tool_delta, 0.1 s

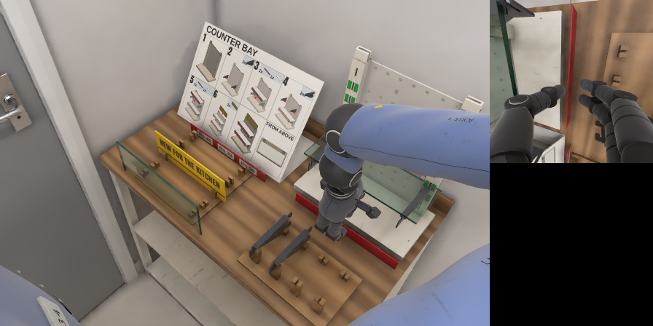R 228 844 570, 21 95 22, -65 30 -70, 23, tips 0 -23 176, 15 23 178, -15 23 178. Camera 934, 0 75 66, 100 0 0

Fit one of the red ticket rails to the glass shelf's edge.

R500499505500500500484t500507498i500494498m500494498
